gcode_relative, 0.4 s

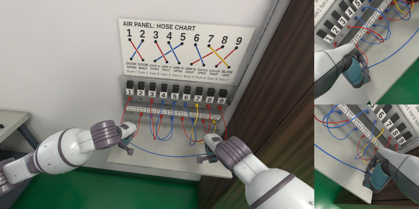R 745 -157 105, 15 -12 -98, 89 45 8, 0, tips 25 44 133, 27 71 136, 9 55 79. L 608 218 102, 6 17 -98, -99 -11 -8, 0, tips 24 -44 133, 27 -72 136, 8 -56 79. Base. Camera 276 -102 708, 70 35 -63, 48 -88 4

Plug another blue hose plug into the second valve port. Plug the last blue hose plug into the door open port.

T1 G91 G1 X-10.8 Y58.5 Z30.8 A2.2 B-1.1 C16.1 S0.0
T2 G91 G1 X0.4 Y17.2 Z12.9 A-2.3 B-5.1 C-13.7 S0.0
